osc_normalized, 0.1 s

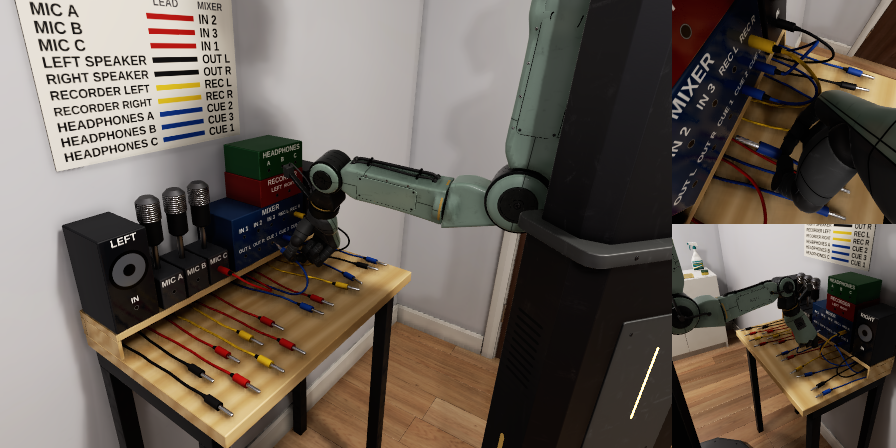R 401 321 68, 1 60 -80, 56 -67 -50, 0, tips 22 46 128, 26 65 130, 8 53 76, -14 51 68. Base. Camera -464 469 539, 88 -25 -39, -27 -96 2

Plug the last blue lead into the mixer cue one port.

[0.031, 0.007, -0.039, 0.013, -0.017, -0.085, 1.00, 0.000, 0.000, 0.000, 0.000, 0.000, 0.000, 0.000, 0.000, 0.000, 0.000, 0.000, 0.000, 0.000, 0.000, 0.000]
